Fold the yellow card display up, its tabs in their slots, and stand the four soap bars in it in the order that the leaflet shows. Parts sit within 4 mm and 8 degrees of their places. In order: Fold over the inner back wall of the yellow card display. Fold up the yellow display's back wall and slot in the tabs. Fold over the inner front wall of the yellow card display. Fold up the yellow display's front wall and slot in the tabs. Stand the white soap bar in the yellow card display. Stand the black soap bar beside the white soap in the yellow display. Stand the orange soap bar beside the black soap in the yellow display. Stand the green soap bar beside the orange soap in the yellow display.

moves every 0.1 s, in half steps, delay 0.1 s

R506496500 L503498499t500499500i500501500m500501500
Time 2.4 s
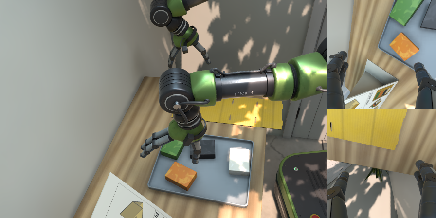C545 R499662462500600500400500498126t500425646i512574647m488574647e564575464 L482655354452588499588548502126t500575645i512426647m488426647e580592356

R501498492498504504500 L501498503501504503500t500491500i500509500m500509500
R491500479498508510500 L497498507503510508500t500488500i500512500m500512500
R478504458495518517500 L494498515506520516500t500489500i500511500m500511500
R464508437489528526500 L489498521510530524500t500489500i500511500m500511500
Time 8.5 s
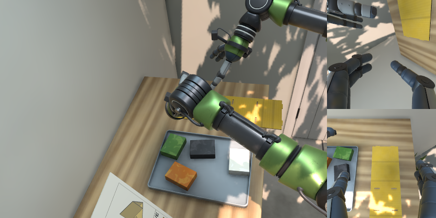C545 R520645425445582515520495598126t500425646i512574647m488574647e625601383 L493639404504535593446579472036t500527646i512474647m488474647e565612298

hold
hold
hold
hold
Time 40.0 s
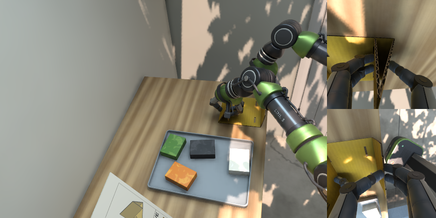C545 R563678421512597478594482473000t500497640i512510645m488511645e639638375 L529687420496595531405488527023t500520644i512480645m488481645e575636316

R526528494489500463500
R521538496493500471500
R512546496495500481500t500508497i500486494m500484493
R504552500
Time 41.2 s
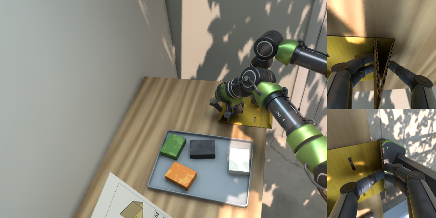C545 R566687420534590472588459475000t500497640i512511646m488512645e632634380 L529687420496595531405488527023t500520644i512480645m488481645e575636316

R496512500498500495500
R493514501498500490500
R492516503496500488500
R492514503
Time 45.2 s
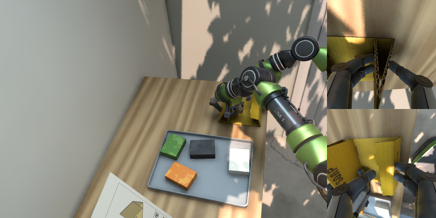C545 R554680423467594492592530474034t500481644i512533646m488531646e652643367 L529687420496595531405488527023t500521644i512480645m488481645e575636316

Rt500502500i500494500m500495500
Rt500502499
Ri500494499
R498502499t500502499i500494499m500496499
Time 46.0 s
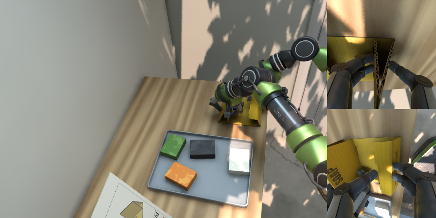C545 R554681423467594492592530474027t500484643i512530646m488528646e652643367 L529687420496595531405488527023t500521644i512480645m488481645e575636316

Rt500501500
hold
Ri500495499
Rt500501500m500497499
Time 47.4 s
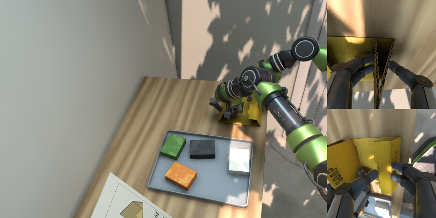C545 R554681423467594492592530474024t500486643i512528646m488525646e652643367 L529687420496595531405488527023t500521644i512480645m488481645e575636316

Rt500501500i500495499
Rm500498500
R500502500498500499500
R499504502499500497500t500501500
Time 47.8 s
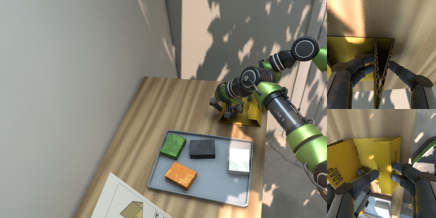C545 R554681423467594492592530474022t500487643i512528646m488525646e652643367 L529687420496595531405488527023t500521644i512480645m488481645e575636316

R499508502498500495500m500498499
R499514502498500488500
R499520502494500482500i500496500m500498500
R500522500492500473500
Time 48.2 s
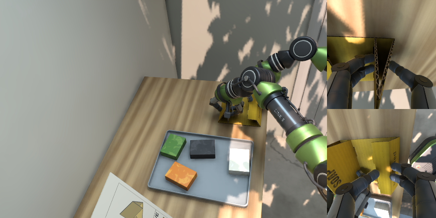C545 R554682424471595490593526474020t500487643i512526646m488523645e651643368 L529687420496595531404488527023t500521644i512480645m488481645e575636316

R502518501491500466500i500497500
R505514498489500463500t500502500
R508512497489500463500t500504499i500497499m500498499
R512508496492500468500t500505499i500497500m500497500
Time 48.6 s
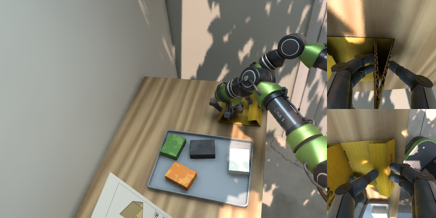C545 R555684423491598485596505473019t500486644i512523646m488522646e643640373 L529687420496595531404488527023t500521644i512480645m488481645e575636316

R515506495493500475500t500506498i500496499m500496499
R514504497496500483500t500502499i500499500m500499500
R510504498497500486500t500501500m500499500
R507504499496500488500
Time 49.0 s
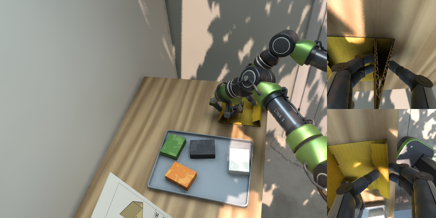C545 R557685423502598481596493473016t500488643i512522645m488521646e640639375 L529687420496595531404488527023t500521644i512480645m488481645e575636316

R505504498496500488500
R503504499496500488500t500501500i500499500m500498500
R500504500496500488500t500502500
R497506501495500485500
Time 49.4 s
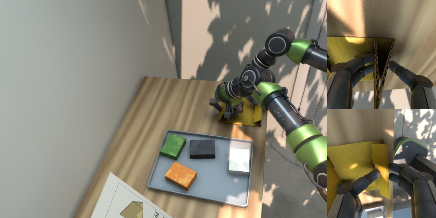C545 R558685423508598480595487473015t500489643i512521645m488521646e638638376 L529687420496595531405488527023t500521644i512480645m488481645e575636316

R495508502495500485500
R493508501497500486500i500499500
R493508501498500490500i500498500m500497499
R492508503499500493500
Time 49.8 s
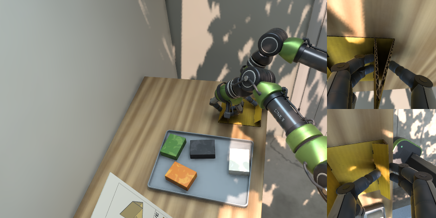C545 R557685423516596477594478473014t500490643i512521645m488521646e633635379 L529687420496595531405488527023t500521644i512480645m488481645e575636316

R490508502t500501500
R490506502499500497500
R493506501
hold
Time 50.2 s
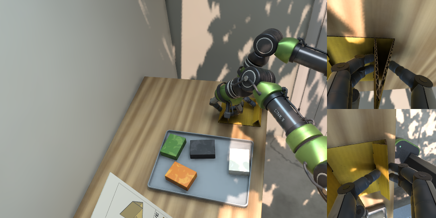C545 R556686423518596477593476473014t500490644i512521646m488520646e631634380 L529687420496595531405488527023t500521644i512480645m488481645e575636316

hold
hold
hold
hold
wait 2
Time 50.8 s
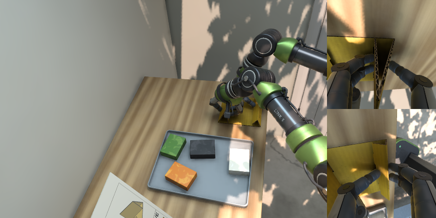C545 R556686423518596477593476473014t500490644i512521646m488520646e631633380 L529687420496595531405488527023t500521644i512480645m488481645e575636316

hold
hold
R500502500
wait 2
R501502498
R500502500501498498500
R498504499
R496504500499500497500
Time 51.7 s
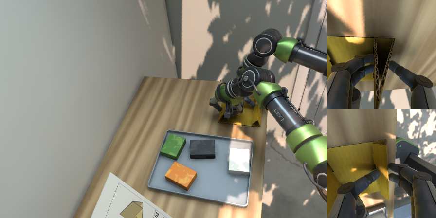C545 R556686423518596477593476473014t500490644i512521646m488520646e631634380 L529687420496595531405488527023t500521644i512480645m488481645e575636316

R493506501
R493506501
hold
Rt500503499i500497499m500497500
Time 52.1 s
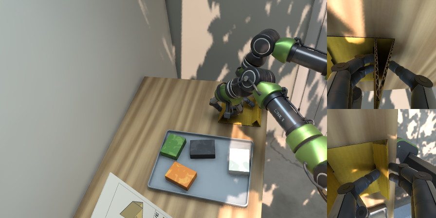C545 R555686423520595476593474473014t500490644i512521646m488520646e630633381 L529687420496595531405488527023t500521644i512480645m488481645e575636316

R497504501
hold
hold
Ri500496499m500496499
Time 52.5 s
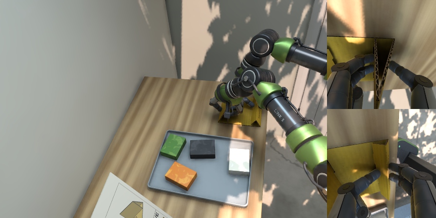C545 R555687424520595476593474473014t500490644i512521646m488521646e629632381 L529687420496595531405488527023t500521644i512480645m488481645e575636316

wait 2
Lt500483495i500514497m500512497
Lt500484495i500513497m500511497
Lt500485495i500512497
Lm500510498
Lt500486496
Li500511498
Lm500509498
hold
Lt500487496
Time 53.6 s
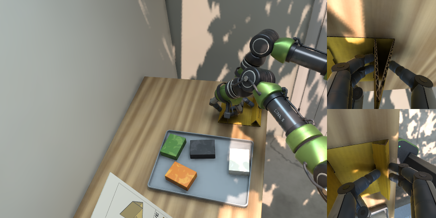C545 R555687424520595476593474473014t500490644i512521646m488520646e629632381 L529687420496595531405488527024t500521644i512480646m488481645e575636316

hold
R501502498501500503500 Lt500485495i500513496m500511497
R501498498503500508500 Lt500484495
R501496498502500510500
hold
R498498499
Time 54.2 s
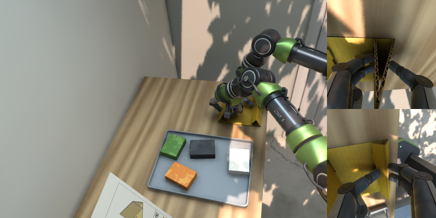C545 R555686423516596477594478473014t500490644i512521646m488520646e631634380 L529687420496595531405488527024t500521644i512480646m488481645e575636316

R498500499500500500500t500505498i500495499m500495499
R497502501499500497500i500494499
R498506499498500495500t500506497m500493498
R498506499499500493500t500507497i500492498
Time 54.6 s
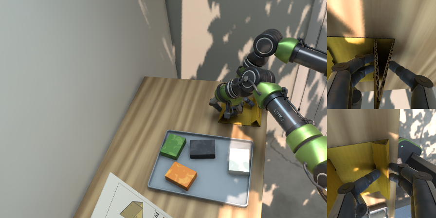C545 R555686424516596477594478473014t500490644i512521646m488521646e631633380 L529687420496595531405488527024t500521644i512480646m488481645e575636316

R498506499t500508497m500492498
R498506499500500496500t500508497i500491498m500492498
Rt500509496m500491497
Rt500508497i500491498m500491498
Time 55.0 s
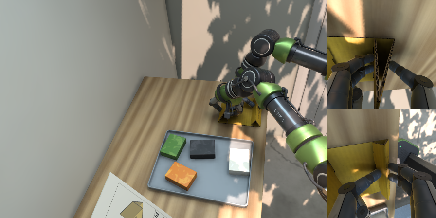C545 R555687423519595477593475473010t500492643i512520646m488519646e630633381 L529687420496595531405487527024t500521644i512480646m488481645e575636316

hold
Ri500491497m500492498
hold
hold
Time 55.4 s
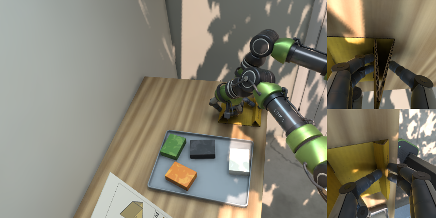C545 R555687423520595476593474473008t500493643i512519646m488518646e629632381 L529687420496595531405487527024t500521644i512480646m488481645e575636316

R500502500 Lt500478492i500518495m500516495
R501498498 Lt500476491i500519494m500517494
Lt500476490
R501498498t500508497i500491497m500491497
hold
Rt500509496i500490497m500490497
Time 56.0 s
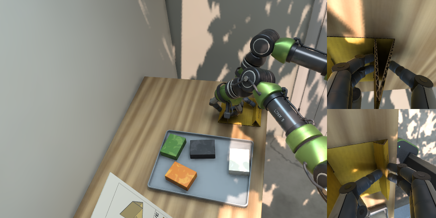C545 R555686423520595476593474473007t500494643i512519646m488518646e630633381 L529687420496595531405488527023t500521644i512480646m488481645e575636316

Rt500509496i500489497m500489497
Rt500510495i500488496m500488496
R500498500t500511495i500487496m500488496
Rm500487495
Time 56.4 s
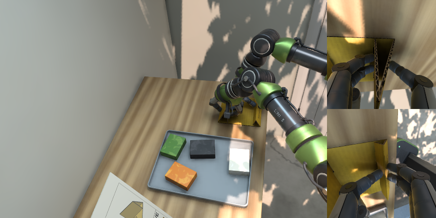C545 R555686423520595476593474473006t500495643i512518646m488517646e630633381 L529687420496595531405488527023t500521644i512480646m488481645e575636316

R497500501t500512494i500486495m500487495
R497502501t500512494i500486495m500486495
R497502501t500513493i500485494
R497502501t500513493m500485494
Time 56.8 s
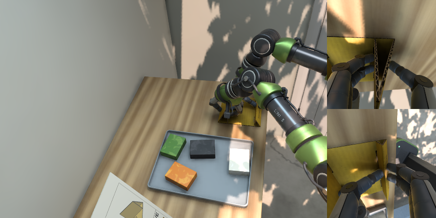C545 R555686423520595476593474473003t500496643i512517645m488516646e630633381 L529687420496595531405488527023t500521644i512480646m488481645e575636316

R497504501t500514492i500484494m500485494
Rm500484494
Rt500515492i500484494
R497504501t500515491i500483493m500483493
hold
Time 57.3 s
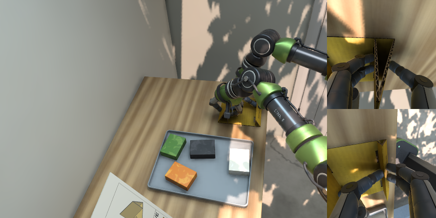C545 R555687423520595476593474473003t500496642i512516645m488516645e630633381 L529687420496595531405487527024t500521644i512480646m488481645e575636316

hold
Rt500512494i500486495m500486495 Lt500480493i500516495m500514496
R496504500t500509495i500488496m500489496 Lt500483495i500514496m500512497
Rt500507497i500490497m500490497 Lt500485496i500512497m500511498
Rt500506497 Lt500486496i500511497m500509498
Rt500505498i500490497m500491497 Lt500487497i500510498
Rt500504498i500491497 Lt500488497m500508498
Rm500492497 Li500509498
R495506502t500504499m500492498 Lt500488497m500507498
R493506501t500503499i500492498 Lt500489497
R493508501 Li500508498
R491508501i500491497
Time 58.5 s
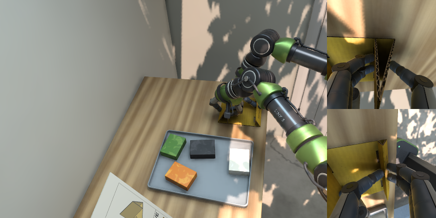C545 R555687423520595476593474473004t500496643i512518646m488517646e629632381 L529687420496595531405487527024t500522644i512480646m488481645e575636316

R491510501m500491497
Rt500502499 Lm500506499
hold
Rt500501500
hold
Ri500489497
hold
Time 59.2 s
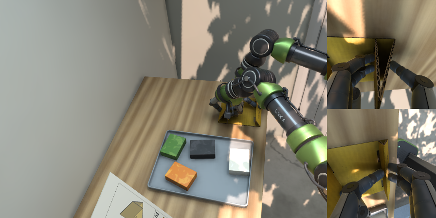C545 R555687423520595476593474473004t500497643i512519646m488518646e629632381 L529687420496595531405487527024t500522644i512480646m488481646e575636316

hold
Rt500498500i500492498m500493498
R496508500t500497501i500494498m500494498
R496506500i500494499m500495499
R498506499t500499500i500496499m500496499
Ri500496500m500496500
R498500499500500500500i500496500 L498502499500500500500
hold
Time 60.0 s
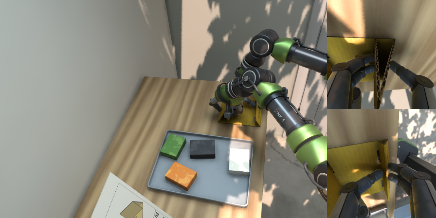C545 R555687423520595476593474473008t500495643i512520646m488519646e629632381 L529687420496595531405487527024t500522644i512480646m488481646e575636316

hold
R498502499t500500501
hold
Ri500497499
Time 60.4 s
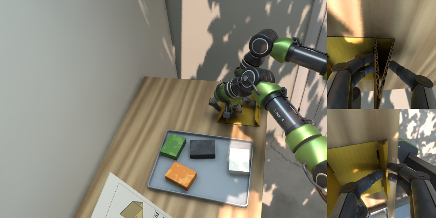C545 R554687424520595476593474474007t500495643i512519646m488518647e629633381 L528687420496595531405487527025t500522644i512480646m488480646e575637316

R503502497t500499500m500497499
R506504496 L503504499
R509504495i500498500
Rm500498500
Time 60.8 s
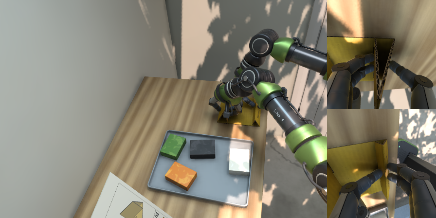C545 R555686424520595476593474473008t500493644i512518646m488518646e630633381 L528687420496595531405487527025t500522644i512479646m488480646e575636316

Ri500499500m500499500
hold
R505504498
hold
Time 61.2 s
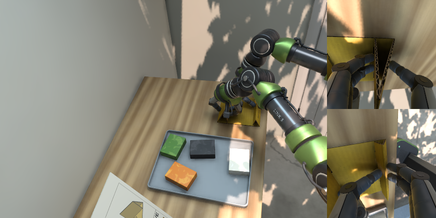C545 R555686423520595476593474473008t500493644i512518646m488518646e630633381 L528687420496595531405487527025t500522644i512479646m488480646e575636316

hold
hold
hold
hold
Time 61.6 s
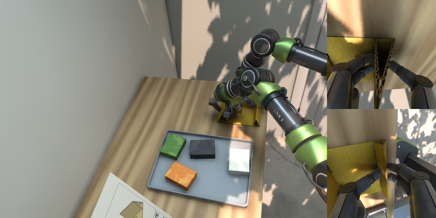C545 R555686423520595476593474473008t500493644i512518646m488518646e630633381 L528687420496595531405487527025t500522644i512479646m488480646e575636316

R501506498500500496500
R501506498499500493500
R498506499499500493500
R500506500499500493500
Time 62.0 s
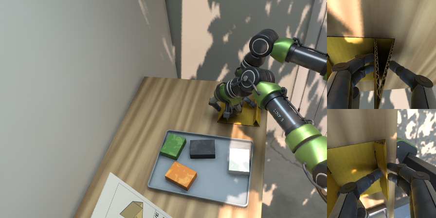C545 R555687423522595476592472474008t500493644i512519646m488518646e629633381 L528687420496595531405487527025t500522644i512479646m488480646e575636316

R500506500499500493500
R500506500499500493500
R498508499499500493500
R498508499497500492500
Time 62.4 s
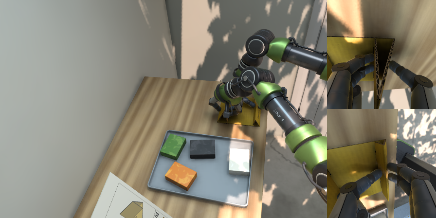C545 R555687424526593475591468474009t500493644i512519646m488519647e627631382 L528687420496595531405487527025t500522644i512479646m488480646e575636316

R498508499497500492500
R500508500497500492500
R498508499499500493500
R498508499499500493500
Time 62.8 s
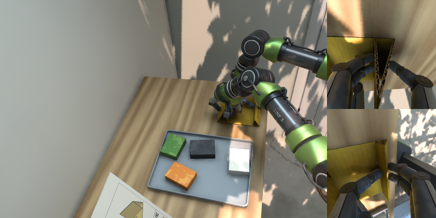C545 R554688424529592474590464475010t500493644i512520646m488519647e625629384 L528687420496595531405487527025t500522644i512479646m488480646e575636316

R498508499499500493500
hold
Rt500500501i500496499m500495499
hold
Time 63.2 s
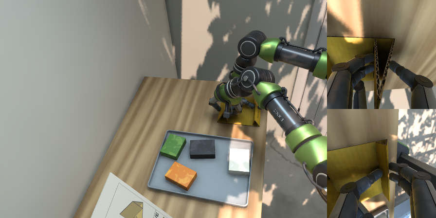C545 R554688424533591473588461475011t500493644i512521647m488521647e622627385 L528687420496595531405487527025t500522644i512479646m488480646e575636316

Ri500495499
hold
R501504498500500500500
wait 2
Rt500503498i500493498m500492498
R500504500t500506497i500490497m500490497
hold
R498504499m500490497
hold
R496506498
R496506500
hold
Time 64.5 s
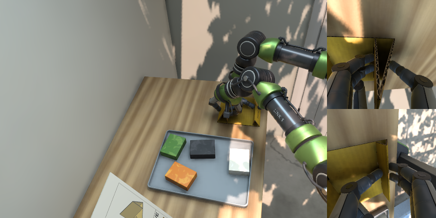C545 R554688424533590473588460475009t500494644i512521646m488521647e622627385 L528687420496595531405487527025t500522644i512480646m488480646e575636316

R494506500m500489497
R493506501i500489497
R493508501m500488497
R493508501t500503498m500488497
